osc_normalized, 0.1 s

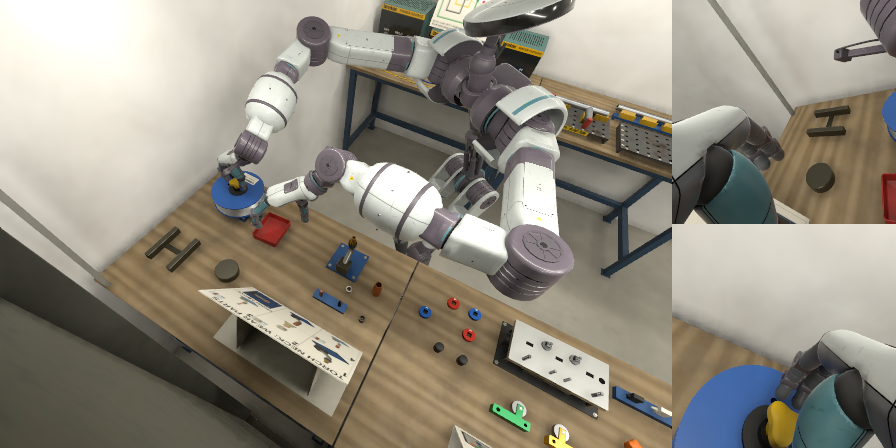R 861 -182 134, -1 -1 -100, 46 -89 1, 57, tips 22 19 153, 34 97 154, 9 97 154. L 760 155 284, 13 -2 -99, -98 17 -13, 111, tips 21 8 153, 30 -124 155, 5 -124 155. Base. Camera 848 703 1000, -26 -54 -80, -93 35 6

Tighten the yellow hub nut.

[-0.007, 0.001, -0.001, -0.009, 0.007, 0.334, 0.03, 0.000, 0.000, 0.000, 0.000, 0.000, 0.000, 0.000, 0.000, 0.000, 0.000, 0.000, 0.000, 0.000, 0.000, 0.000, -0.87, 0.000, 0.000, 0.000, 0.000, 0.000, 0.000, 0.000, 0.000, 0.000, 0.000, 0.000, 0.000]
